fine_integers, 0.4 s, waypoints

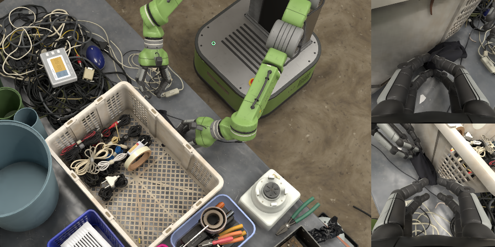R 636 86 77, 50 53 -68, 84 -50 22, 16, tips 18 -16 146, 18 16 147, -18 16 147, -18 -16 146. L 662 240 31, 51 -60 -62, -69 -71 13, 0, tips 18 1 146, 18 -12 150, -18 -5 148, -18 5 148. Camera 1145 805 1795, -28 -30 -91, -75 66 1
63567,8606,7749,-22907,-14481,-11420,1604,1830,-1617,14647,1842,1587,14670,-1842,1597,14659,-1842,-1589,14647,66237,24000,3124,23381,-8619,10596,0,1826,69,14624,1842,-1155,14994,-1842,-483,14775,-1842,532,14761

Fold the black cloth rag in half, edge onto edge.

63414,8727,7749,-22929,-14466,-11543,1608,1828,-1598,14678,1842,1597,14697,-1842,1589,14663,-1842,-1574,14645,66218,24271,3124,23374,-8626,10591,0,1826,-931,14024,1842,1419,13614,-1842,1414,13670,-1842,-1319,13711
